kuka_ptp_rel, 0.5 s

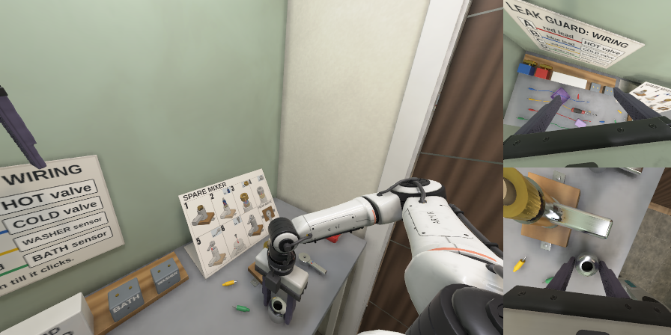R joints 96 83 -116 131 -103 74 134, 306 -342 20, 0 0 -100, -100 -10 0, 59. L joints 123 7 -79 48 97 -106 65, 567 63 459, 31 -8 -95, 33 -93 19, 128. Torso joints 395. Base. Camera 136 -66 556, 66 -67 -33, -71 -70 0

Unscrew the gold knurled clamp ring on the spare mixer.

R: PTP_REL {A1 5.72, A2 2.57, A3 7.45, A4 -0.25, A5 8.98, A6 9.61, A7 4.22}
